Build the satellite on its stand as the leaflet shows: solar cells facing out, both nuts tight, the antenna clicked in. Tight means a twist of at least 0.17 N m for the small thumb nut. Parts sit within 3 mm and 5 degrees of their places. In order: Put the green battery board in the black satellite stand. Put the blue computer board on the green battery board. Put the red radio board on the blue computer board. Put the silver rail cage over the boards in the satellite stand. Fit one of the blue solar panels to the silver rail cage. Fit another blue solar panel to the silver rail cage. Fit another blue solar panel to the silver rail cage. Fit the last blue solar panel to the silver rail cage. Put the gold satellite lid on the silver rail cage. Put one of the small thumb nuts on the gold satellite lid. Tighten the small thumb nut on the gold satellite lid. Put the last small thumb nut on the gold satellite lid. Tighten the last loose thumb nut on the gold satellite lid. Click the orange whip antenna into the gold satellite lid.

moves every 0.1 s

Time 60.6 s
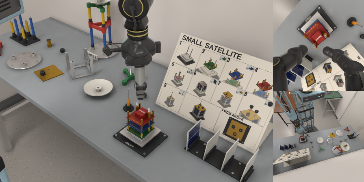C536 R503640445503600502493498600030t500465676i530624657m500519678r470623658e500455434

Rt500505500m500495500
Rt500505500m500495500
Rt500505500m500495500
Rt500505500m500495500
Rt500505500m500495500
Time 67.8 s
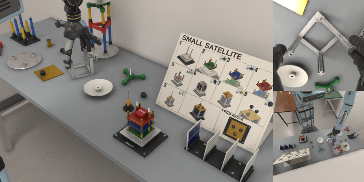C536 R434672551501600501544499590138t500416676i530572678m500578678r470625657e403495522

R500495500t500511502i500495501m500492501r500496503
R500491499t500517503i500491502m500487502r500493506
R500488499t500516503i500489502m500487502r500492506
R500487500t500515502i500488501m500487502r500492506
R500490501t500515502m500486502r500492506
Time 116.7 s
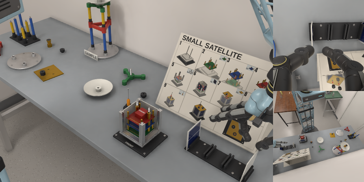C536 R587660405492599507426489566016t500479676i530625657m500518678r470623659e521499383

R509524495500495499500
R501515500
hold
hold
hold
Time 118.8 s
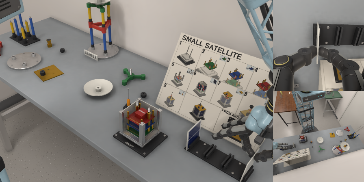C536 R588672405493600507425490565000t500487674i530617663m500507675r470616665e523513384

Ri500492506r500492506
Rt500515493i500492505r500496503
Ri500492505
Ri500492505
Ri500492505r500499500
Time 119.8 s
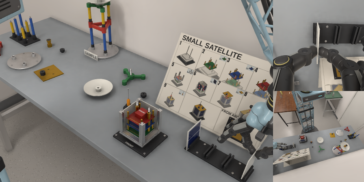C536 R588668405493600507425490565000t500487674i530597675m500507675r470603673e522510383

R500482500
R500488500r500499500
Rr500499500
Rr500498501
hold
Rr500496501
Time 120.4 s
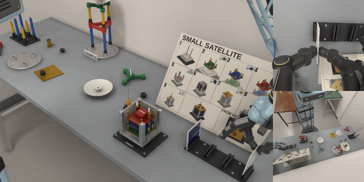C536 R588664405493600507425490565000t500487674i530595676m500507675r470598675e522506383

hold
hold
Rr500499501
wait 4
R498485501500502500500e498483506
R494472503499507500500e496469507
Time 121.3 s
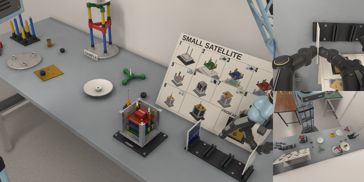C536 R588662405492599507425490566000t500487674i530595676m500507675r470595677e522504384

R485467507498517500500e494459511
R475475510497527501500e494461519
R472483512497533501500e494464527
R471488513497534501500
R470490512497534501500
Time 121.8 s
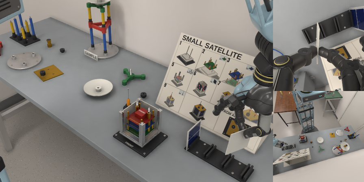C536 R577650410495600505464494593000t500487674i530595676m500507675r470595677e518484394

R469491511497534501500
R470491511497534501500
R471491512497534501500
R471491512497534501500
R470491512498533500500
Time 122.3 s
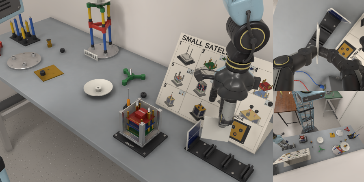C536 R561646415497600503526498597000t500487674i530595676m500507675r470595677e514472410

R470490512498533500500
R469491511498534500500
R470491512498534500500
R470491512498534499500
R470491512498533499500
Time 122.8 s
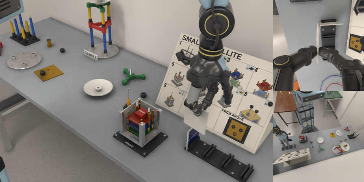C536 R546641421500600500577500564000t500487674i530595676m500507675r470595677e507463423

R470492512499533499500
R470491513499534499500
R470491512499534499500
R470491512499534499500
R470491512499533498500
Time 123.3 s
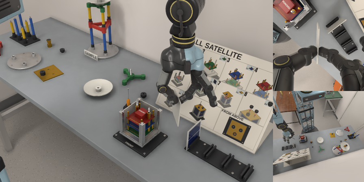C536 R530637427502600498600498506000t500487674i530595676m500507675r470595677e500455434

R471491513500533498500
R471491512500534498500
R471493512500534498500
R472497512500532498500
R477510509500525498500
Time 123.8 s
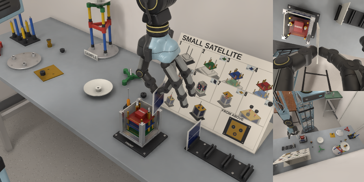C536 R515633433505600496585494448000t500487674i530595676m500507675r470595677e494449439

R485522506500517499500e524518468
R493522502501508500500e524520469
R498513500501503500500e514513480
Re505505491
R499500502
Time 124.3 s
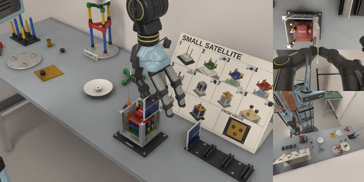C536 R511641435505600495575493434000t500487674i530595676m500507675r470595677e502456429

hold
hold
R500500500
hold
hold
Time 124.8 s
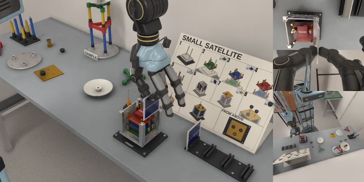C536 R511641435505600495575493435000t500487674i530595676m500507675r470595677e502456429

R501503499500500502500
R502505500499500503500
R502505501
R501504501500500501500
R501503499
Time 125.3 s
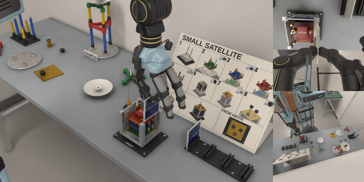C536 R511643435502600495576495435000t500487674i530595676m500507675r470595677e500458437

R501503499
R498504501
R498504499502500498500
hold
hold
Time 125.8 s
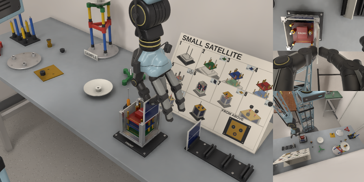C536 R511644434504600496575495435000t500487674i530595676m500507675r470595677e505460427

R500500501
hold
hold
hold
R499512498501500499500e512514479
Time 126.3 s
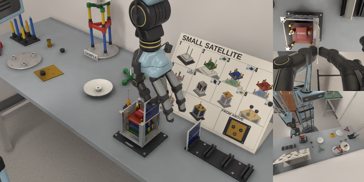C536 R512644434504600497575495434000t500487674i530595676m500507675r470595677e505460426

R498523498502500498500e521527464
R499530498e522534468
R501530499e518534479
R499530501e516534484
R499528501e513531488
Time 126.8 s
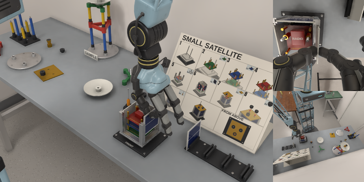C536 R511659434505600498575495434000t500487674i530595676m500507675r470595677e515476415

R500520499e509523491
R500512499e505514493
R500504500e502506496
Re501502498
hold
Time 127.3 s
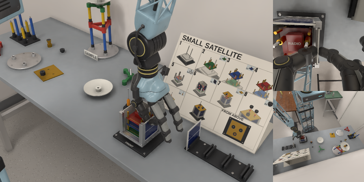C536 R511665434506600499575495434000t500487674i530595676m500507675r470595677e517482412

hold
Rt500511495m500484493
Rt500504499m500494498
Rt500499500m500501500
R500498501
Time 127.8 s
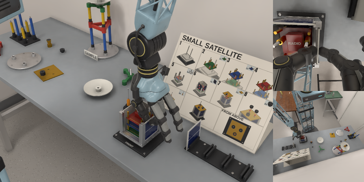C536 R511664434506600499575495434000t500486674i530595676m500509676r470595677e517482412

R500493501
R500480500
R502468499t500499499m500500499
R512462499t500497499m500502499
R524466500499500500500t500497500m500503500
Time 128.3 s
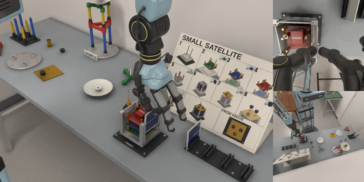C536 R514651434506600499575495434004t500483674i530595676m500510675r470595677e512470416

R535482502498500500500t500497499
R541499503498500500500t500498500i500510495m500504501r500510495
R545510502498499500500t500498501i500519489m500505502r500517491
R549512501497499499500t500498502i500520488m500505502r500517490
R548516501497500498500i500519487m500504502r500515490
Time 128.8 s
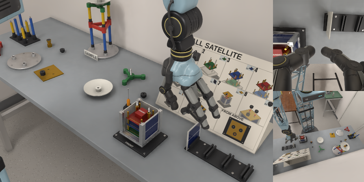C536 R537652435506600496576493435013t500480675i530612666m500516677r470610668e503470446

R544524502497500498500i500513490r500511491
R533530500r500512491
R518529501i500505496m500501500
R506521500i500503498r500506495
R500510500
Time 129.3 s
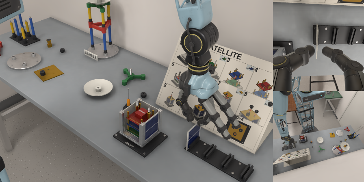C536 R548665435507600494576491435015t500480676i530624657m500518678r470624658e505488458

hold
hold
hold
R500508500m500499500
R500517500t500503499i500498502m500495498r500498502
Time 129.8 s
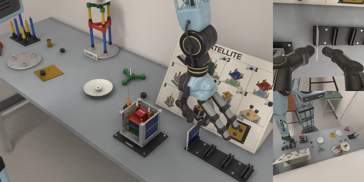C536 R548667436507600494575490435015t500480676i530624657m500518678r470625657e506489456

R500518500t500501500i500500499m500499500r500501500
R500513500t500502499i500499500m500497499r500499500
R500505500500500499500t500505499i500496503m500493498r500497503
R499502500t500500501i500502499m500501501r500500499
Rt500501500i500501500m500499500r500503498
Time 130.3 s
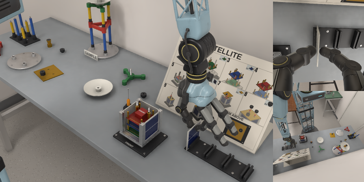C536 R548672436508599494575490435007t500483675i530624658m500513677r470621661e508493455

R500500500t500504499i500497503m500495499r500501499
Rt500502500i500500499m500499501r500504497
Rt500503500i500501499m500498501
Rt500502501m500499502
Rt500503501m500497501
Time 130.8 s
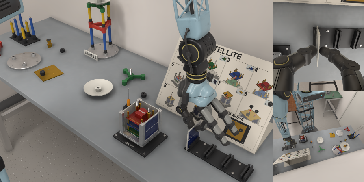C536 R549672436508599494575490435002t500486675i530625657m500511678r470624658e508493455

Rt500503501m500495500
Rt500501501m500499500
Rt500506497i500497502m500489495r500499500
Rt500513494i500494505m500479489r500496503
R500499500t500518490i500493506m500472484r500492506
R500497500t500517491i500492506r500493506
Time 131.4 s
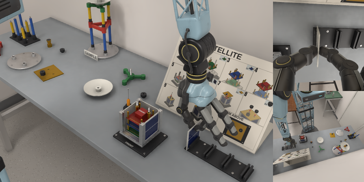C536 R549671435508599494575490435000t500488675i530620661m500508677r470616665e508493455

R500492500t500517491i500492506m500472485r500495504
R500486500t500517492i500492506r500497502
R500482500i500492505r500497502
R499481500i500492505
R499488500i500492505r500497502
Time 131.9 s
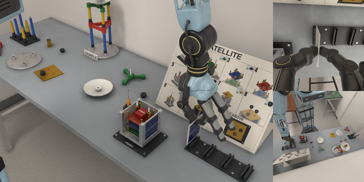C536 R548665435508599494575490435000t500488675i530608669m500508677r470609669e506487455

Ri500492505
Ri500492505
hold
hold
R498485500500501500500
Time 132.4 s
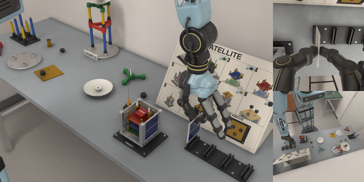C536 R548663435508599494575490435000t500488675i530598675m500508677r470607671e505486456

R496469500500504500500
R488456500501511500500
R477454501502519501500e472461519
R468463500502527501500e472468520
R462475501502532501500e475477520
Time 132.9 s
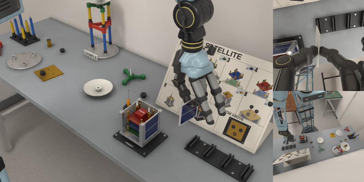C536 R540644435506600494556492418000t500488675i530598675m500508677r470607671e495469461

R460484500501535502500e479484518
R460487500501536502500e481487517
R459489501501535501500e481488516
R458489501500535501500e481488515
R458489501500535502500e481488513
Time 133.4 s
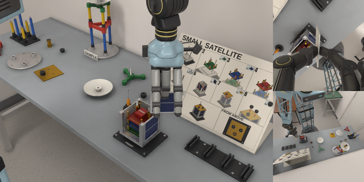C536 R519637435501600494496494400000t500488675i530598675m500508677r470607671e485461468

R459489500500535502500e482488511
R459490500500535502500e483489511
R461493500499533501500
R468508500499526501500
R478521500499518501500
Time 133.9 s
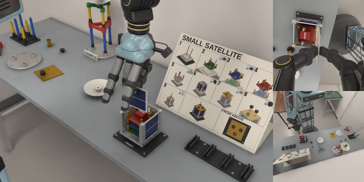C536 R499634435497600495441494419000t500488675i530598675m500508677r470607671e479456471

R490522499499509502500
R497513499500503501500
R498505500
R499501500
hold
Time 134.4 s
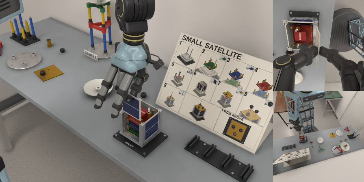C536 R496640435495600495435493425000t500488675i530598675m500508677r470607671e482462473

hold
hold
R502502499501500502500
R503505499501499505500
R503506498
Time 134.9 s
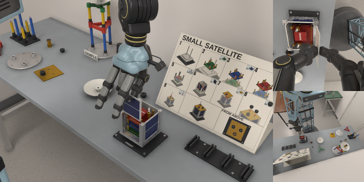C536 R497641435492600496435491424000t500488675i530598675m500508677r470607671e484463471

R501505498
R500503499
R501502499
R501503500499500499500
R499504502498500498500
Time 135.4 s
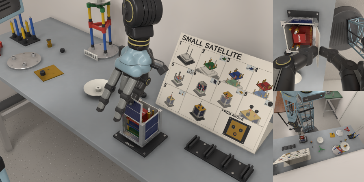C536 R497644434491599495436490424000t500488675i530598675m500508677r470607671e486465471

R497503502
hold
R500500499500500499500
hold
hold
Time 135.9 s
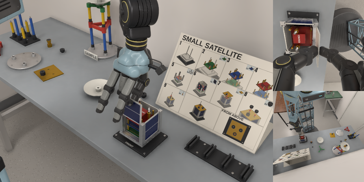C536 R497644435493600494436491424000t500488675i530598675m500508677r470607671e485466472

hold
R499511502499501499500m500473486
R498523502498501498500
R498530502
R499530501
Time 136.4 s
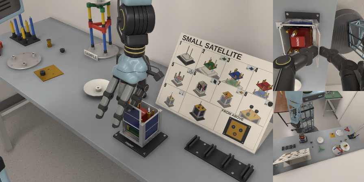C536 R496652435494600492435490425000t500488675i530598675m500508677r470607671e486474476

R500529500
R500527499
R500520500
R500512500
R500505500
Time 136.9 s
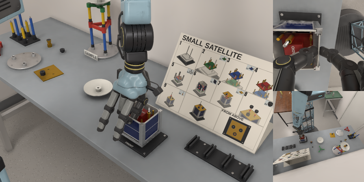C536 R496664435494600492435490425000t500488675i530598675m500508677r470607671e488487481

hold
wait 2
Rt500509496m500486494
Rt500500499m500499500
Rt500499500m500501500
hold
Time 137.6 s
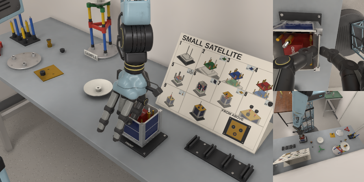C536 R496664435495600492435491425000t500487675i530598675m500510678r470607671e488488481

Rt500499500m500500499
Rm500500499
Rt500496500m500502500
Rm500503500
R500499500m500502500
Ri500511494m500502500r500507495
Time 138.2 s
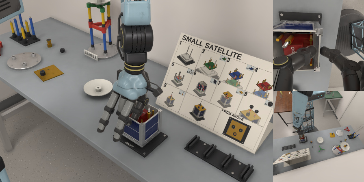C536 R496665435495600492435491425006t500484675i530598675m500513678r470607671e488488482

R500498500i500518488m500502500r500510493
R500495500t500500501i500519487
R500486500i500515488r500509493
R500473500i500511491r500507494
R495464504501497500500t500496500i500507494m500505500
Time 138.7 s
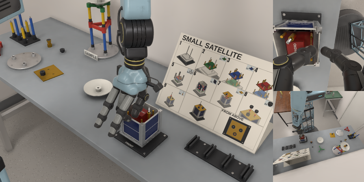C536 R496659436495600492435491425008t500483676i530620661m500515678r470618663e487481479

R487460512501490501500t500492500m500508500r500505496
R476471522501482501500t500489500i500502498m500511500r500505496e475467507
R468490532502476501500t500489500m500510500e473486518
R463505537502472502500i500501499r500505496e472502528
R463510539502470502500e470507531
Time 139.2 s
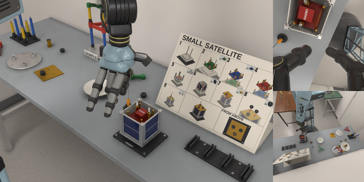C536 R484648448496600494463493407032t500472676i530624657m500527678r470623659e474469485

R463509538502470501500e468507530
R465509536502472501500e461509533
R467508535502473501500r500502498e453511537
R467509536502473501500e446512538
R466509537502473500500e443512535
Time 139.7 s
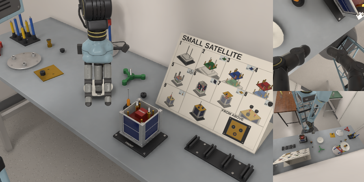C536 R466653467497600495514495401035t500470676i530624657m500528678r470623659e452474503

R465509538502472500500e440512531
R464509538502470501500r500503497e437512528
R463509539502469501500e436511524
R462509539502470500500e437508519
R461509539502470500500
